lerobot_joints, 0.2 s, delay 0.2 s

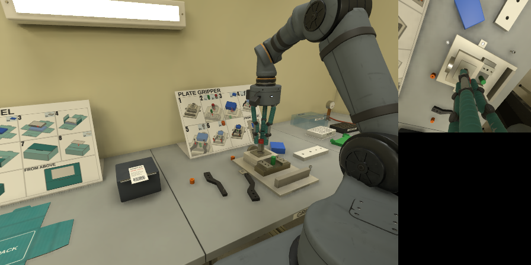R joints 69 -59 27 85 -23 81 -15, 500 -214 950, -1 0 -100, -30 -95 1, 23. Torso joints 683. Base. Camera -21 238 1222, 88 -34 -34, -38 -93 -4
{"j1.pos": 68.7, "j2.pos": -58.9, "j3.pos": 26.8, "j4.pos": 85.3, "j5.pos": -23.3, "j6.pos": 80.7, "j7.pos": -15.2, "grip.pos": 18, "t1.pos": 683.4, "forward.pos": 0.0, "left.pos": 0.0, "turn_left.pos": 0.0}

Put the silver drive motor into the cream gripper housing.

{"j1.pos": 68.9, "j2.pos": -59.2, "j3.pos": 26.7, "j4.pos": 85.7, "j5.pos": -23.1, "j6.pos": 80.2, "j7.pos": -14.9, "grip.pos": 10, "t1.pos": 683.4, "forward.pos": 0.0, "left.pos": 0.0, "turn_left.pos": 0.0}
